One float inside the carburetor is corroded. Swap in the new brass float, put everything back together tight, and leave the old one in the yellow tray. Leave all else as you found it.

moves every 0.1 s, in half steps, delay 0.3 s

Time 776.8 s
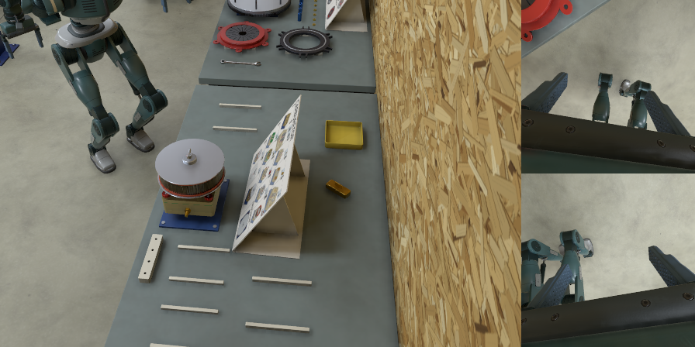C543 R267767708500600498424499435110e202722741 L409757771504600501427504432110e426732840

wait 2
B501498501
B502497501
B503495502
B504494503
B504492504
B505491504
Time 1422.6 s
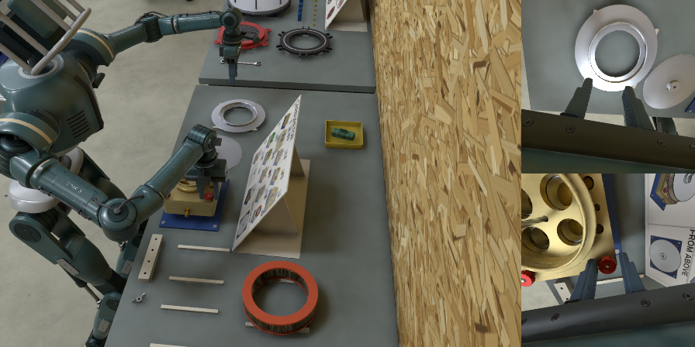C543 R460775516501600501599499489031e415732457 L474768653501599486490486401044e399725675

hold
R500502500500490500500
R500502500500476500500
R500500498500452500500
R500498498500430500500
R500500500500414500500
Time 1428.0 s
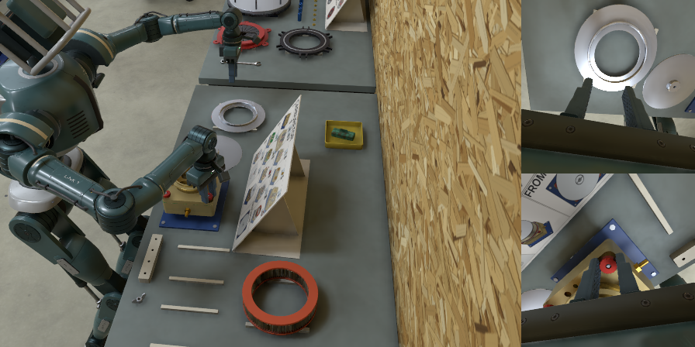C543 R459776517500600498431499428023e416722455 L474768652501599486490486401044e399725675

R500500504500604500500
R503500506502604500500
R503500506502604500500
R503500506502604500500e500500502
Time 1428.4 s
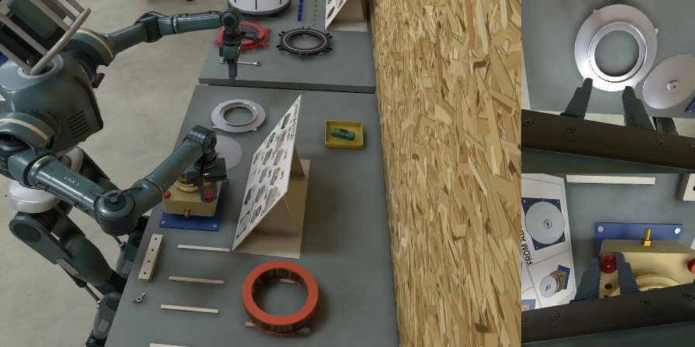C543 R460776517499600498400499500023e416723455 L474768652501599486490486401044e399725675

R503500506502606500500
R504500504502606498500
R504500504500604498500
R504498504500604498500
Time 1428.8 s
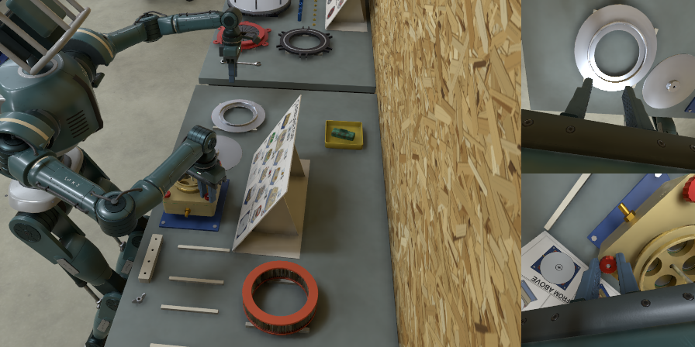C543 R460776517498600500430499571023e416724455 L474767652501599486490486401044e399724675

R504498504500604498500
R504498504500604498500
R506498501500606498500
R506498501500606498500
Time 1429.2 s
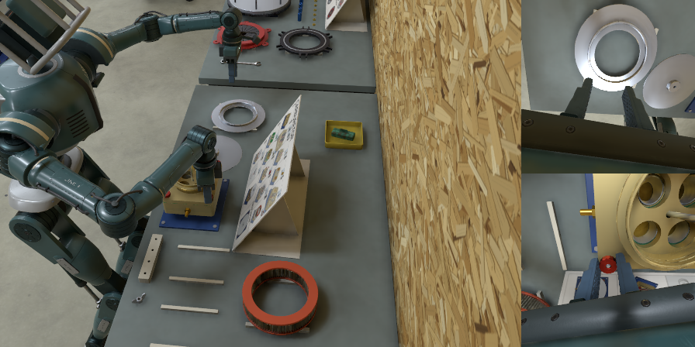C543 R460776516498600501503499600023e416726455 L474768652501599486490486401044e399724675

R504498502500604498500
R504498502500604498500
R504498500500604498500
R504498500500594500500
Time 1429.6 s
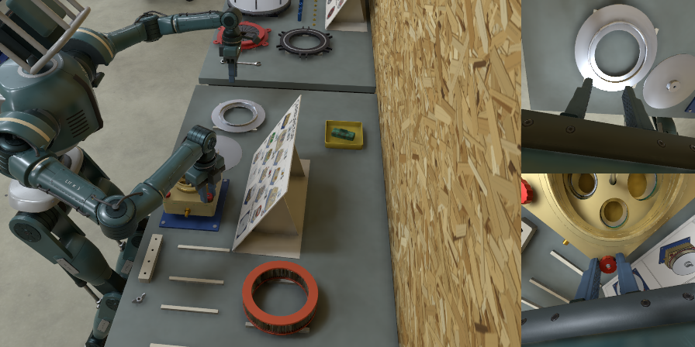C543 R460776516500600502574499567023e416728456 L474768652501599486490486401044e399724675

R504498500500580500500
R502498500500558500500
R502498500500536500515
R502498500500516500509
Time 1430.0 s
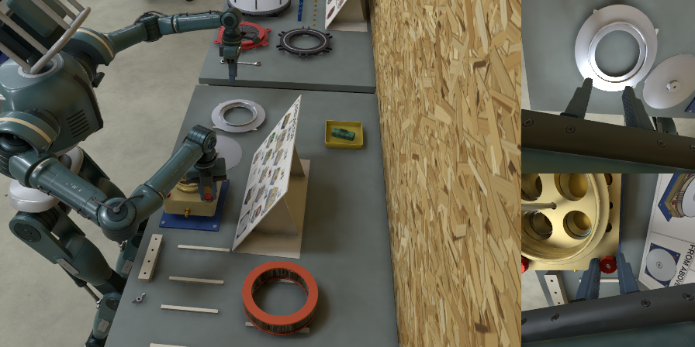C543 R460776516501600501600499500023e415731457 L474768652501599486490486401044e399724675

hold
hold
hold
hold
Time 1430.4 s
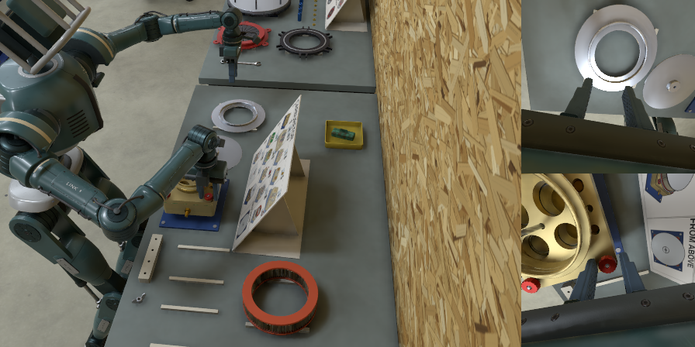C543 R460776516501600501597499477032e415732457 L474768652501599486490486401044e399724675

R500502500
hold
R500502500500490500500
R500500500500474500500
R500500500500452500500
R500500500500430500500
R500500500500412500500
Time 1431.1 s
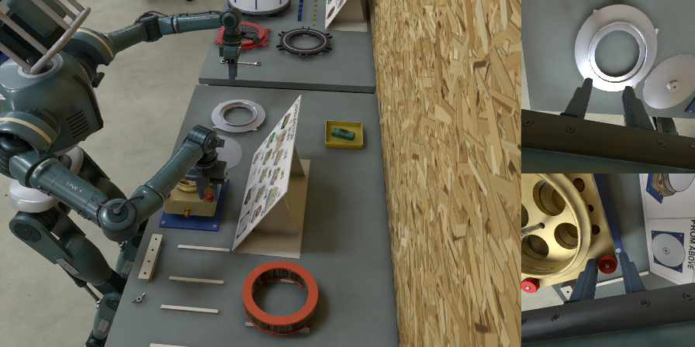C543 R460776516501600501598499480032e415732457 L474768652501599486490486401044e399724675

R500500500500402498500
R500500500500396498500
R500500500500396500500
R500500500500396500500
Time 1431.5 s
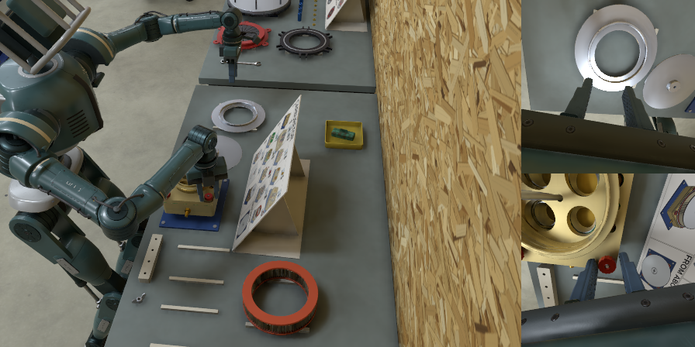C543 R460776516500600502595499530032e416730457 L474768652501599486490486401044e399724675

R502500498500394500500
R500498498500394500500
R500500500500396500500
R500500502500396500500
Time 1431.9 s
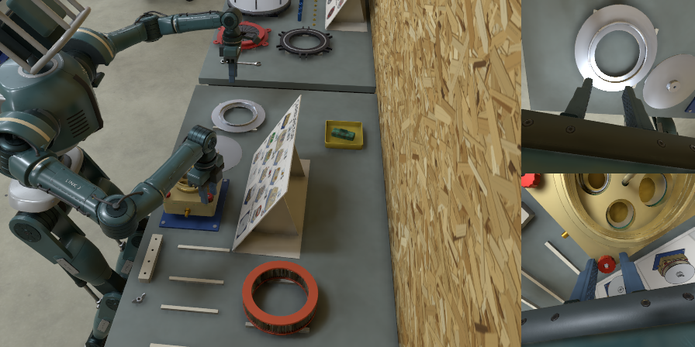C543 R461776516500600502545499589032e416728456 L474768652501599486490486401044e399724675

R500500500500396500500
R500500500500396500500
R500500500500396500500
R500500500500394500500
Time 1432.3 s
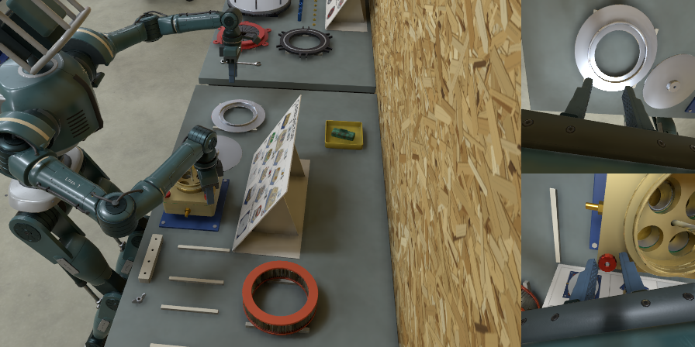C543 R461776517499600501467499595032e416725456 L474768652501599486490486401044e399724675

R500500500500394500500
R500500500500396500500
R500500500500396500500
R500500500500396500500
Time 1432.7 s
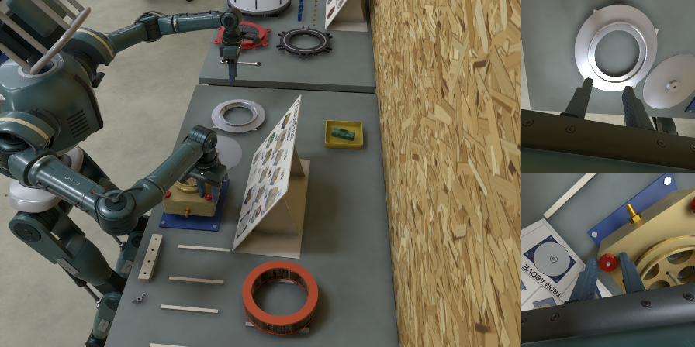C543 R460776517498600499409499542032e416723455 L474768652501599486490486401044e399724675

R500500500500396500500
R500498500500396500500
R500500500500394500500
R500500500500396500500
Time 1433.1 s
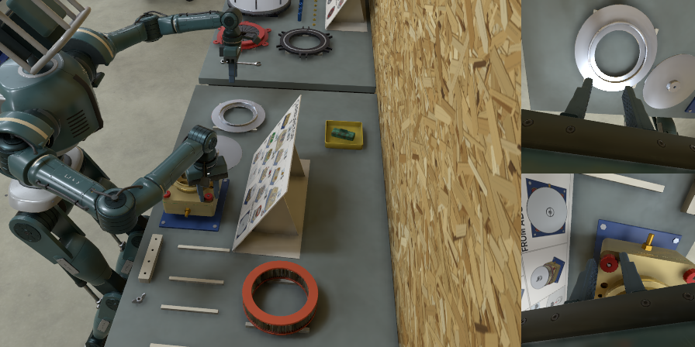C543 R459776517499600498407499464032e417722455 L474768652501599486490486401044e399724675

R500500500500396500500
R500500500500396500500
R500500500500398500500
R500500500498406500500
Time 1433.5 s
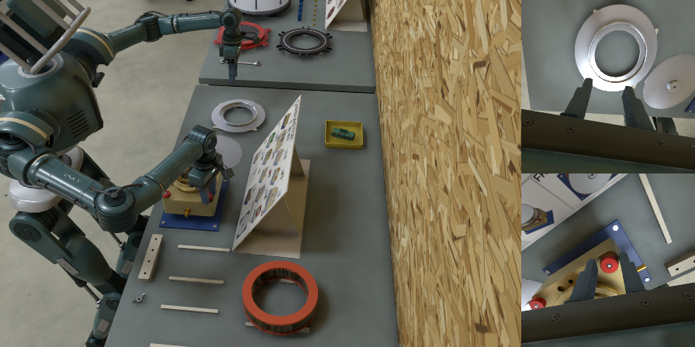C543 R459776517501600499461499408032e417720455 L474768652501599486490486401044e399724675

R500500500498420500500
R500500500500444500500
R500500500500466500500
R500500500500484500500
